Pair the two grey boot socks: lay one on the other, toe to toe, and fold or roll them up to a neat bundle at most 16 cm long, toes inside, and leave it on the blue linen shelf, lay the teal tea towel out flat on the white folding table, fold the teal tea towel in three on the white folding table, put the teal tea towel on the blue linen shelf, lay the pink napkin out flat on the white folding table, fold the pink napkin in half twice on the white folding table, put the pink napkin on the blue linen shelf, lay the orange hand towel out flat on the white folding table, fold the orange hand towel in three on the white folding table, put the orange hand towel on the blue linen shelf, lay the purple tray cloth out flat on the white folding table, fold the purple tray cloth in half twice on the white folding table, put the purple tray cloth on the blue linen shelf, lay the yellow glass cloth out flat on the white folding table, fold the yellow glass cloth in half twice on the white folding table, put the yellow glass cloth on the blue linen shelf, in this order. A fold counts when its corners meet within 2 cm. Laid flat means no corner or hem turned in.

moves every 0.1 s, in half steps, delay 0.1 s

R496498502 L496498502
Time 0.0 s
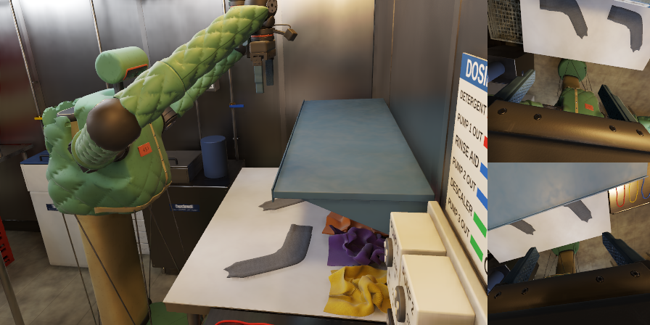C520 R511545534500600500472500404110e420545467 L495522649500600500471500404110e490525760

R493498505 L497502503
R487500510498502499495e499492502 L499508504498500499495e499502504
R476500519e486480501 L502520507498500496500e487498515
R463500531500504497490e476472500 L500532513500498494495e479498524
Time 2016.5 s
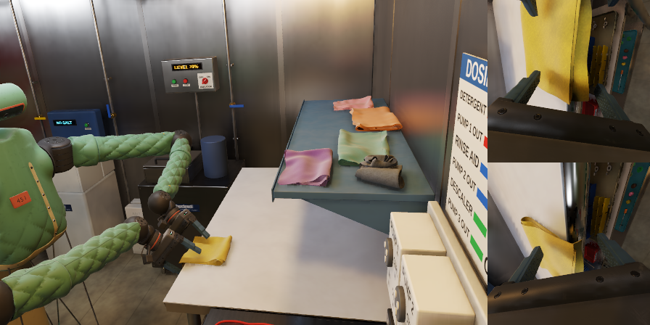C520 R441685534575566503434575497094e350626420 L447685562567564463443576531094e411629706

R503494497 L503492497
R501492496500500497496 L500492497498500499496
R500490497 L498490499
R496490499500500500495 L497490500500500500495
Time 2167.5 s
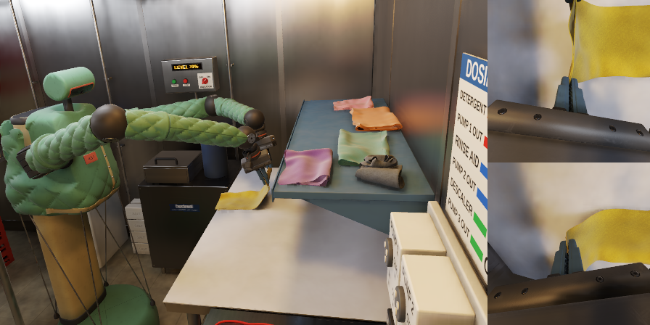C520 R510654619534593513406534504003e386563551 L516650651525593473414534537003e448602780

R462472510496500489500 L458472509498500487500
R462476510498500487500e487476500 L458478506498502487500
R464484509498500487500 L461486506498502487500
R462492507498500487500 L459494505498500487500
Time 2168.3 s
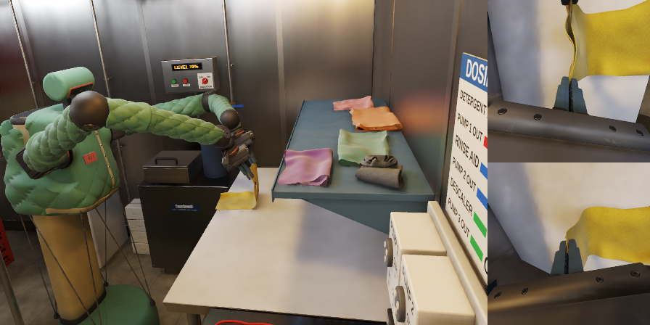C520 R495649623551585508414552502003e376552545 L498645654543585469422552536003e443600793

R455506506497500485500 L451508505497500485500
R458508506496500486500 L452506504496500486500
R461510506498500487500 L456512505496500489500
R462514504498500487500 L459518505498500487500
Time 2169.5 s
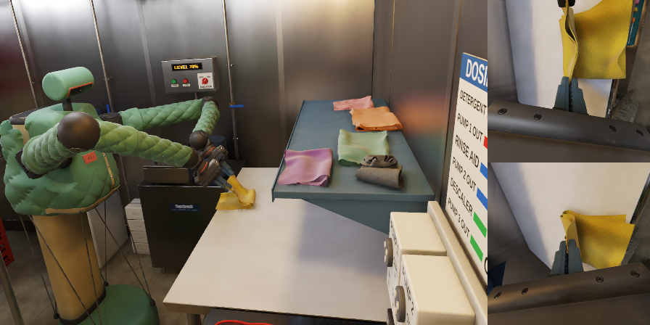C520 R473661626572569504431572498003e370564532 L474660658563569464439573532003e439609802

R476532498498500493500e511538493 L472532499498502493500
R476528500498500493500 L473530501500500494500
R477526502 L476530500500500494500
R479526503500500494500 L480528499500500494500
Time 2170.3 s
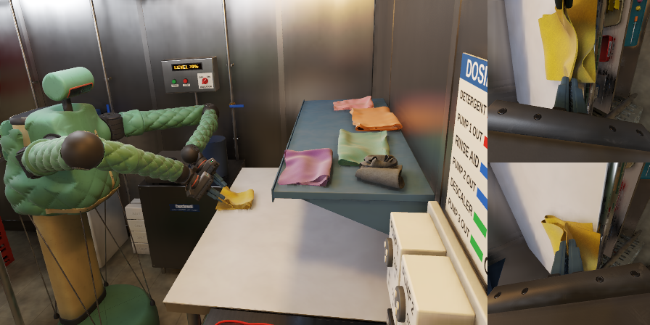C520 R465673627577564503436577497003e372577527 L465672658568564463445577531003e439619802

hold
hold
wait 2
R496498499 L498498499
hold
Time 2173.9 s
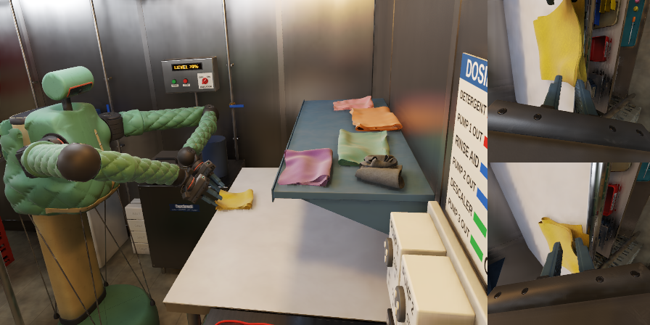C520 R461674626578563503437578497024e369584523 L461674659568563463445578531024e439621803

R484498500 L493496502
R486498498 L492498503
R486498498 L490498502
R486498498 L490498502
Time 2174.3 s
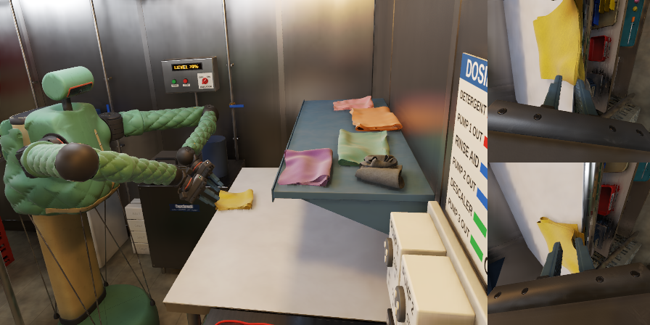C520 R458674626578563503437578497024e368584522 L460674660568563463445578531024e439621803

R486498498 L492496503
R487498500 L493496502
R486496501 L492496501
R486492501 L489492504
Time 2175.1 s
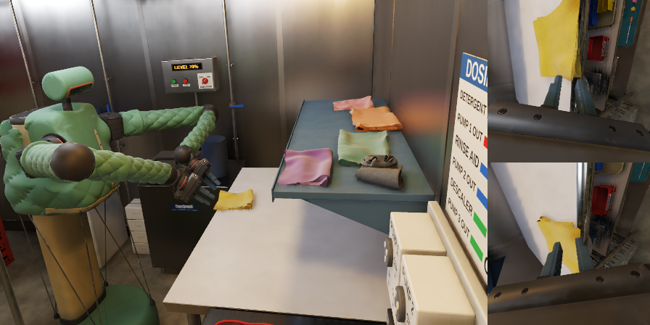C520 R453672626578563503437578497024e366582520 L457672661568563463445578531024e438620805

R491476498 L492476506
R493480499 L493482505
R494484500 L495488503
L497492500
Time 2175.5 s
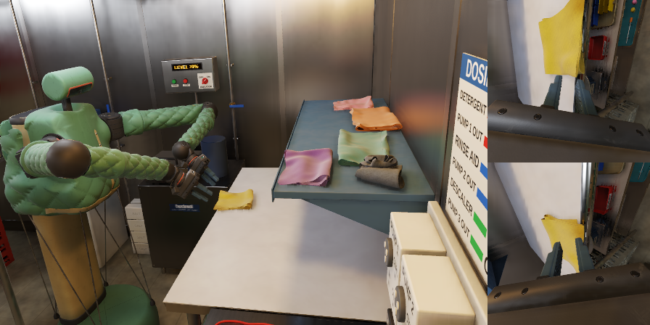C520 R451668626578563503437578497024e364580520 L455668662568563463445578531024e437617806

hold
L497496497
hold
hold
hold
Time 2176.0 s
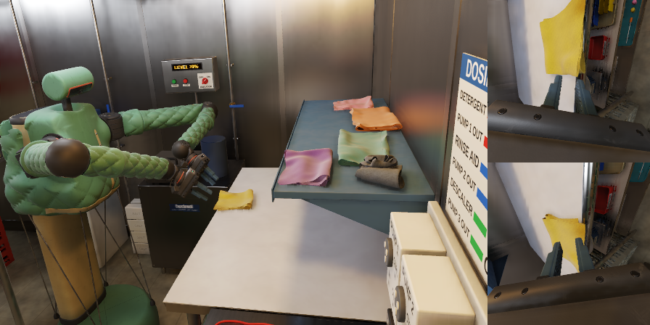C520 R451667626578563503437578497024e363579520 L455667662568563463445578531024e437617806

R500496500500500503503
R501496498500500506509
R505496497498502512500e510478516
R511498493497502516508
R516494493497502519500
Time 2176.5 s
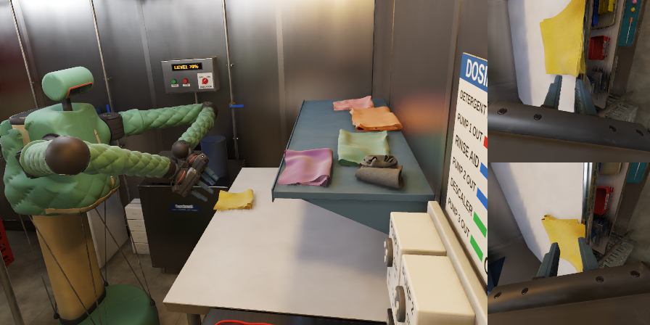C520 R452667625574567502433575497033e364577521 L455667662568563463445578531024e437617806

R518494491498502524510e515460529
R522492490498504527500
R522492490498504527509
R522492490498504527500
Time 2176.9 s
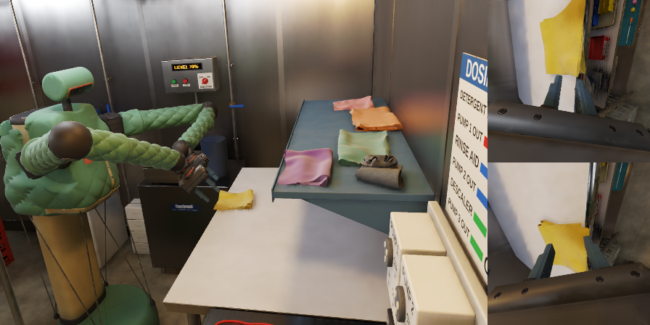C520 R457667624562578499422562497051e366568526 L455667663568563463445578531024e437617806

R522494490498504527507e524474534
R522494490498504527500
R523496491498504524506
R523502491499504523500
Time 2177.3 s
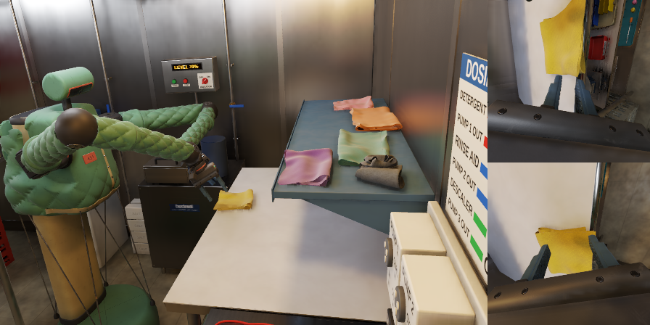C520 R462666622545589496410544499067e369561533 L455667663568563463445578531024e437617806

R523506491498504524507
R525514492498504527500
R524520494498506527507
R524524494498506527500
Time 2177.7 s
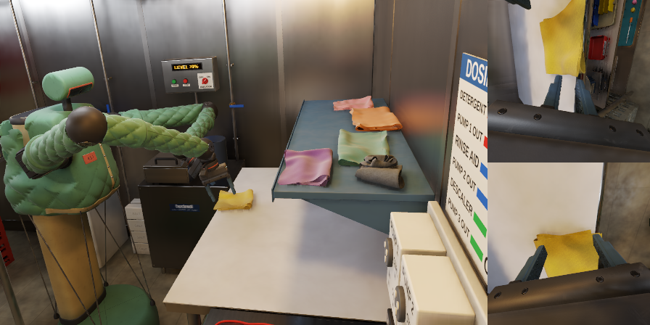C520 R468668620527596494404527501080e375562538 L455667663568563463445578531024e437617806

R524524494499504526504e548534536
R521522494499504523500
R517518496499504517500
R511514496500504513500
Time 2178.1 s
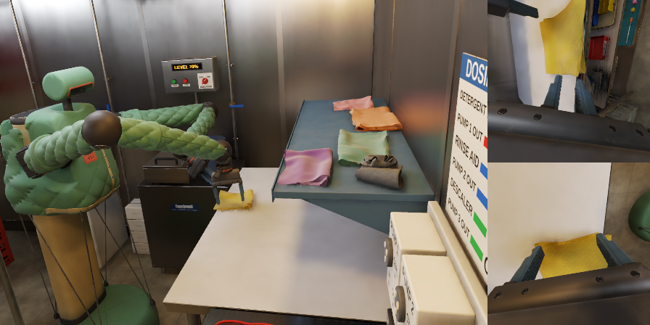C520 R474673619507599492400508504091e384567545 L455667663568563463445578531024e438617806

R505508497499502507500
R500504497499500504500
R498498499500500500505
hold
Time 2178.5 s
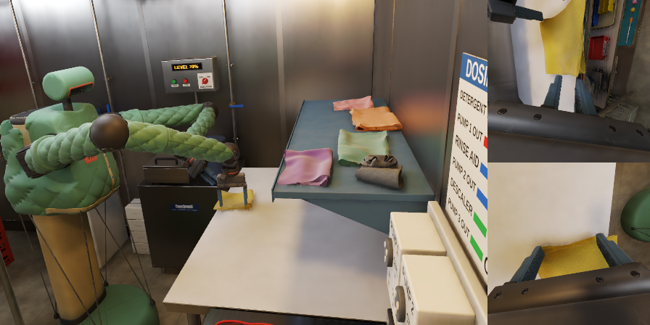C520 R475676619500600491400500506091e387570547 L455667663568563463445578531024e438617806

R498496499500500500500
R497498500500500500497
hold
hold
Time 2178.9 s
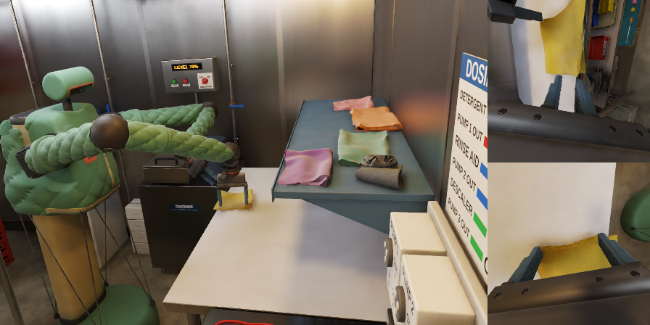C520 R476676619500600491400501506096e387570547 L455667663568563463445578531024e437617806

R497496497
hold
hold
hold
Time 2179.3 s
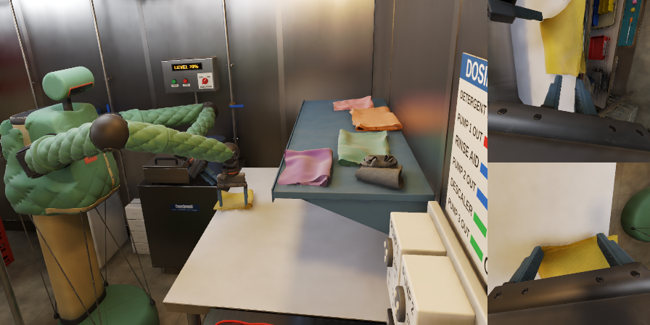C520 R476676619500600491400501506093e387570547 L455667663568563463445578531024e438617806

hold
R498500499
R500502497
R500504494
R500504494
R498504496
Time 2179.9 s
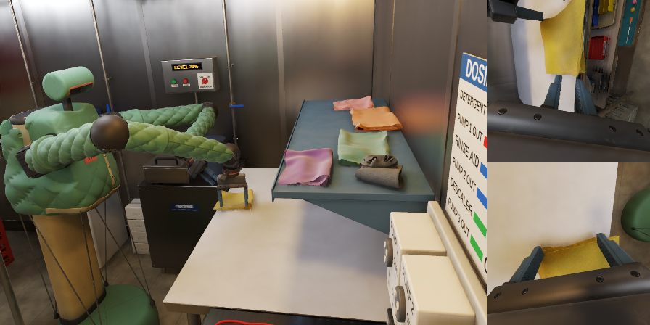C520 R476677618500600491400501506093e387571547 L455667663568563463445578531024e438617806

R498506499
R498506499
R497506500
R497506500
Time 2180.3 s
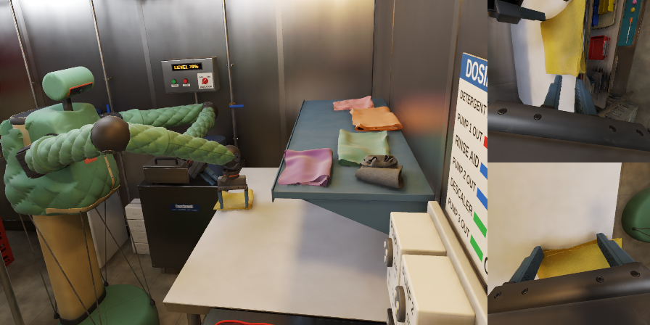C520 R476679618500600491400501506093e388572547 L455667663568563463445578531024e438617806

R496506499
R497506497
R497506497
R498504499
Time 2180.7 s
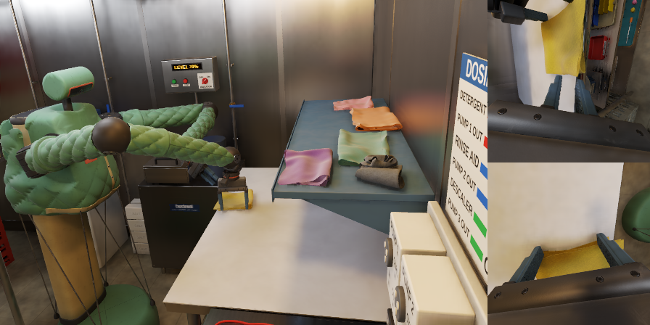C520 R476681618500600491400501506093e388573547 L455667663568563463445578531024e438617806

hold
R497500500500500503500
hold
R498500499500500500500
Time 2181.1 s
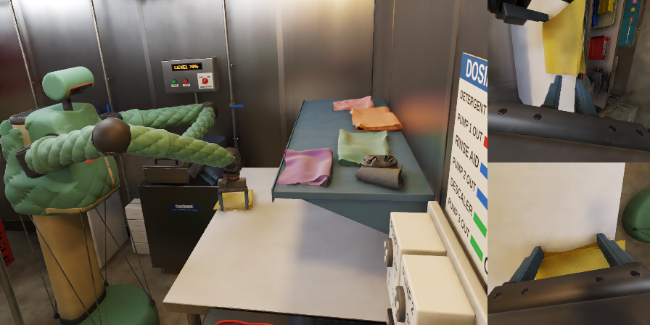C520 R476681618500600491400500506093e388574547 L455667663568563463445578531024e438617806

hold
hold
hold
R496500499
R496502499
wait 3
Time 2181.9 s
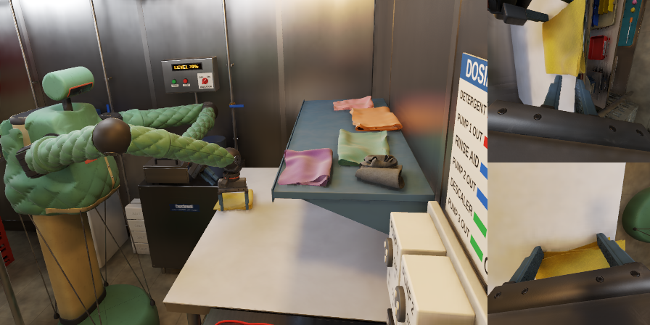C520 R476681618501600492400501506093e388574547 L455667663568563463445578531024e438617806

R497504497
hold
R496502499
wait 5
R497504497
R497504497500500500500
hold
R498502499
hold
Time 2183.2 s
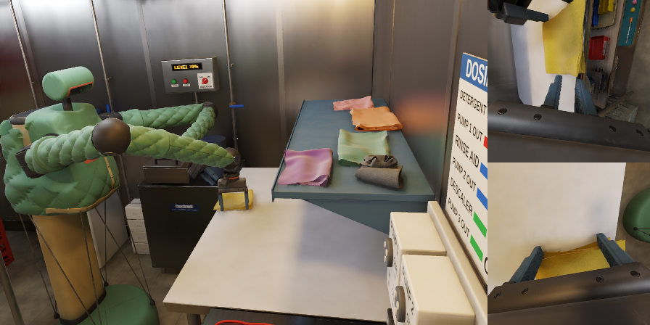C520 R476682618501600492400501506093e388574547 L455667663568563463445578531024e438617806

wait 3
R496504499500500500504
hold
R497502497
hold
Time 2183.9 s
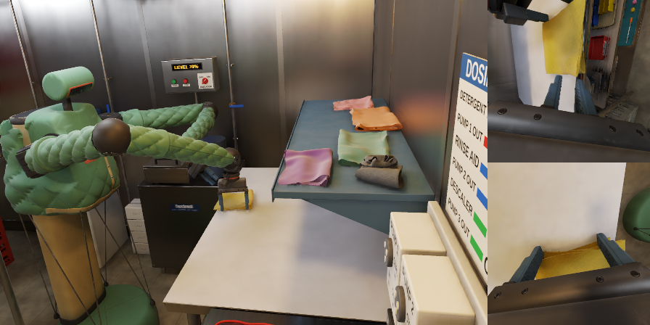C520 R476682618501600492400501506096e388574547 L455667663568563463445578531024e438617806

hold
hold
R496502499500500500505
hold
hold
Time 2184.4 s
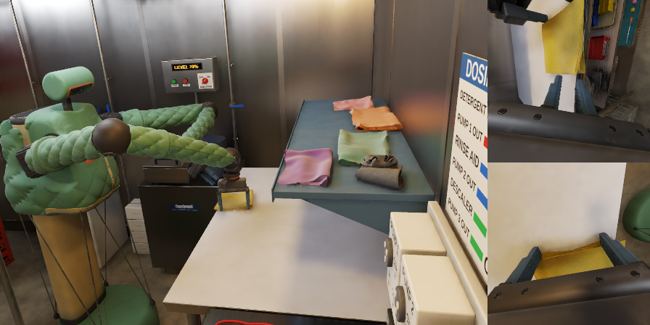C520 R476682618501600492400501506101e388574547 L455667663568563463445578531024e438617806

hold
R497504497498500499505
hold
R496502499
hold
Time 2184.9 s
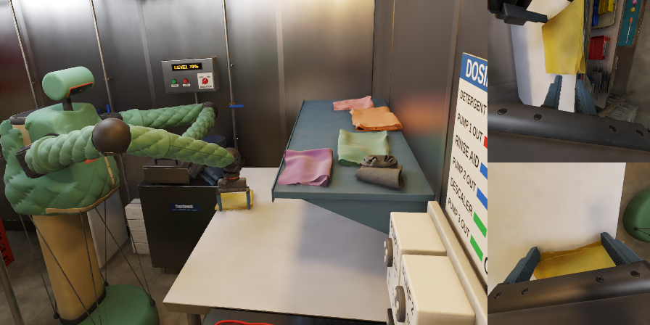C520 R476681618501600491400501506106e388574547 L455667663568563463445578531024e438617806

hold
R498504499500500500500
hold
R497502497
hold
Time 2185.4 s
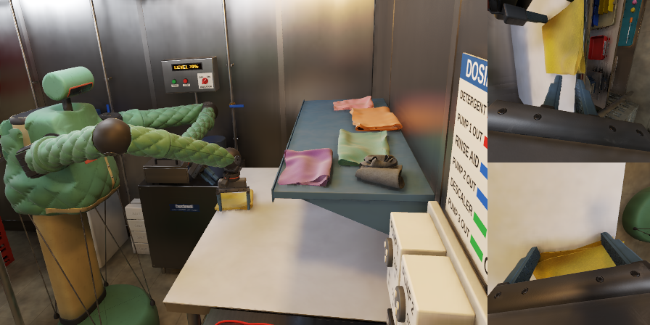C520 R476682618500600491400501506106e388574547 L455667663568563463445578531024e438617806

hold
R496498499
R496500499
R497498497
R498496496
R498490493
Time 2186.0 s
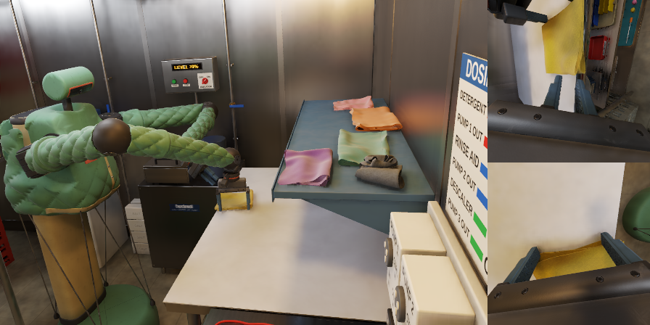C520 R476681618501600491400501506106e388574547 L455667663568563463445578531024e438617806

R496484489501500498500
R496478486503500500500
R495474485503500500503
R492472491503498497500
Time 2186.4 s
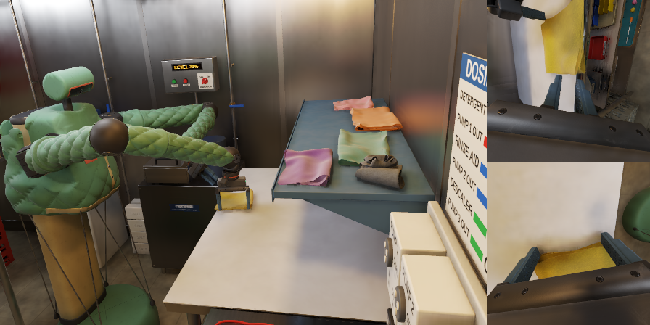C520 R476679616501600492400501506106e386573545 L455667663568563463445578531024e438617806

R487472500502498491493
R482472503502496486500
R477470502501496480483
R473470504500494476500
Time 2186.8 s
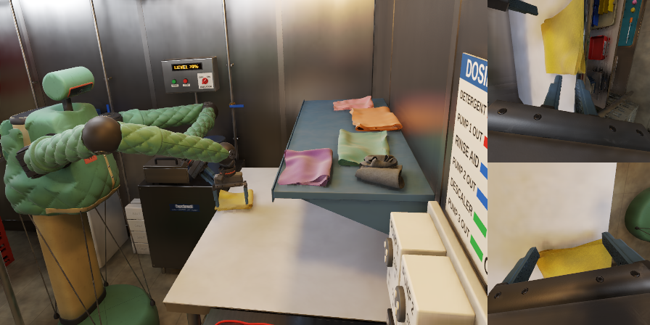C520 R474674615507600494400507505107e382570541 L455667663568563463445578531024e437617806

R471468507499494473493e472476481
R468472507502494473500
R465476504503494471495
R465486504502494473500
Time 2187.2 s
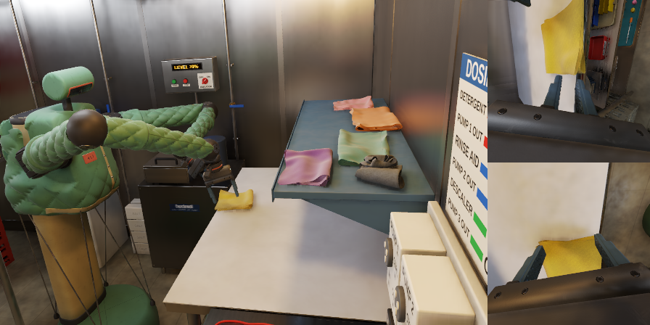C520 R468667617526596495404526500085e374563535 L455667663568563463445578531024e437617806

R468488507501494474496
R471494509502496476500e486502486
R470498511502498476495
R467498511502498476500
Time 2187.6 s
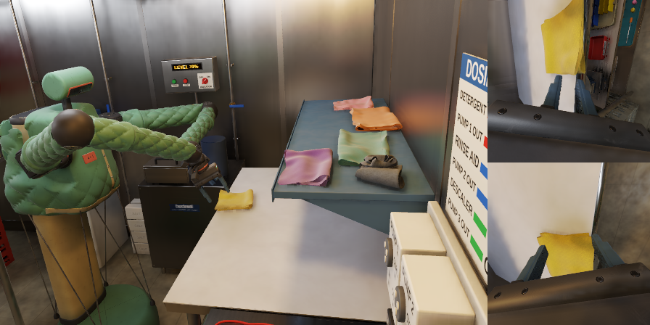C520 R462665618545589498411545497076e367561530 L455667663568563463445578531024e437617806

R467498511502496476496
R470500511502496473500
R471502512502498473496
R472502511502498476500
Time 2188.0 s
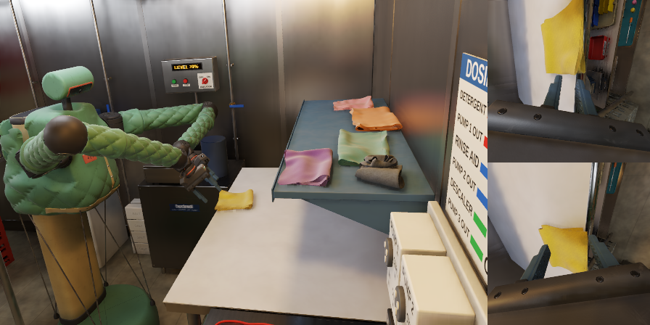C520 R455665621561579500421561496067e363566524 L455667663568563463445578531024e437617806

R471502512503498479500e497540482
R474500512503498481500
R477500512501498483497
R484498510503500487500
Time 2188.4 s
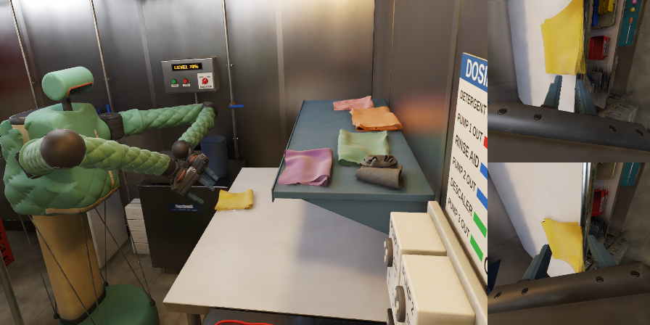C520 R450666624573568502432573496063e361574520 L455667662568563463445578531024e437617806

R489498507502500491500
hold
hold
hold
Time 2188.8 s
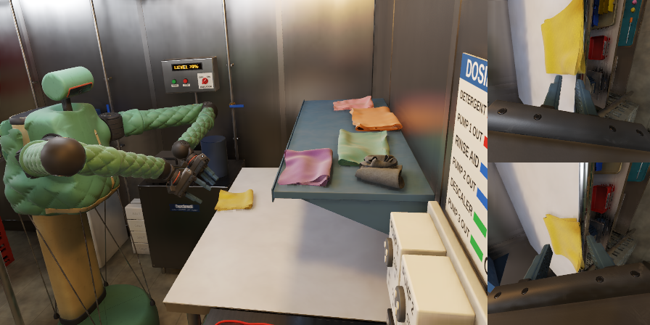C520 R448666625578563504437578497060e361578518 L455667662568563463445578531024e437617806

R501498498500500503504
R505498497499500507500
R511498496498500512500e511476518
R517496496498502514504
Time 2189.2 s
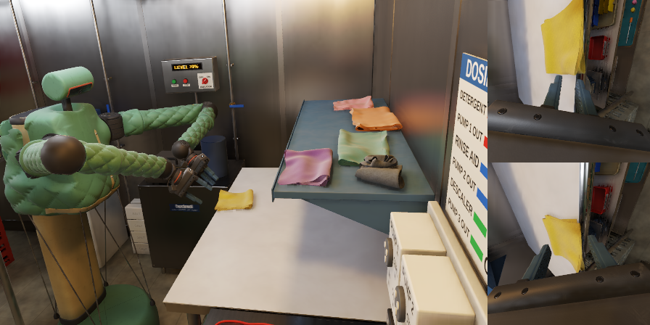C520 R449666625575566503435575497064e361577519 L455667662568563463445578531024e437617806

R522496495497502519500
R525496492498502524504
R529496491498504527500
R532496490498504527505e526458541
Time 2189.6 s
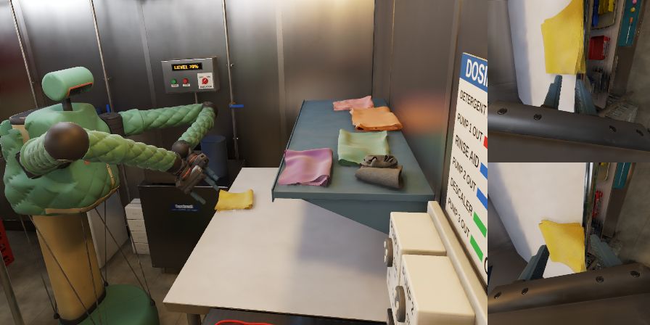C520 R454666623564576501424564496072e364569524 L455667663568563463445578531024e437617806

R531498492498502527500
R529496491498502527503
R525496492496502526500
R523496491498504524504
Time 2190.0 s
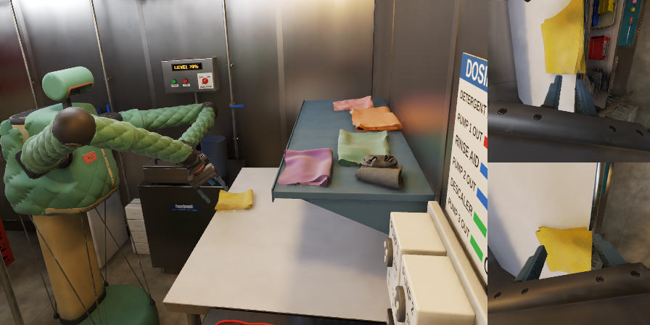C520 R462666622547588498412547497080e368560531 L455667663568563463445578531024e437617806

R525504492499504523500
R526510491498504524505
R528516492496504526500
R529520493499504526504e548528536
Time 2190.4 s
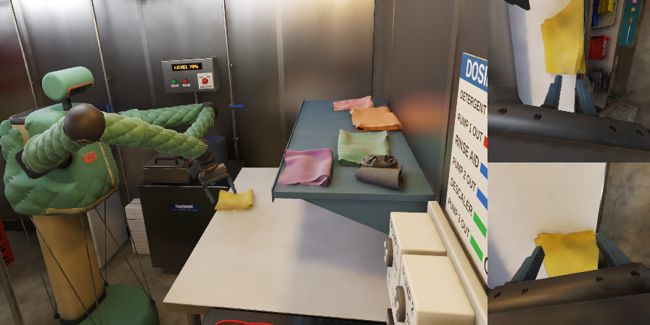C520 R468668620530595495405530499089e373560537 L455667663568563463445578531024e437617806

R529524493499504526500
R528524492498504524503
R522524493497502521500
R519520493500502518500
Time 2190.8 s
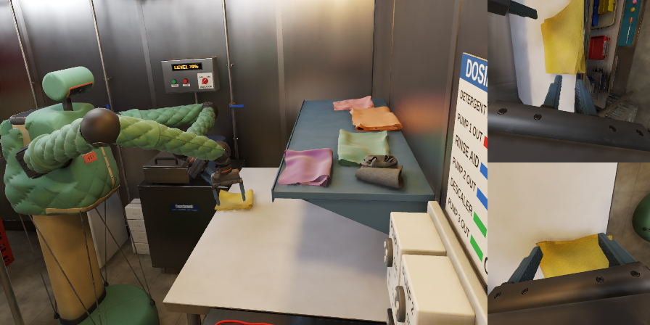C520 R474674619511599493401511502096e382565544 L455667663568563463445578531024e437617806

R512514495500502513500
R507508495499502507500
R501502498499502504500
R498500499499500502504
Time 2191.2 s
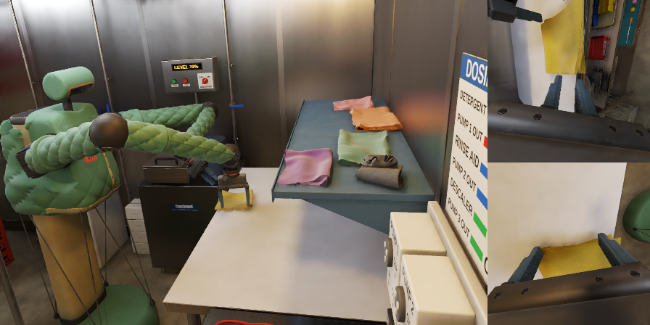C520 R477677618502600493400502503096e387570547 L455667663568563463445578531024e438617806

hold
hold
R497496500501500498497
hold
